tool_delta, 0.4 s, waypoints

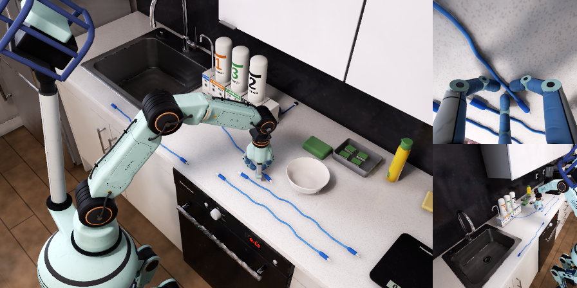R 149 1171 1030, 0 100 0, 84 0 -54, 19, tips 0 -17 133, 15 8 133, -15 9 132. Base. Camera 2080, 0 71 71, 100 0 0

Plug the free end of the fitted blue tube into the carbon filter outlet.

R500500500500500501487t500506500i495497500m506497500 B500500500
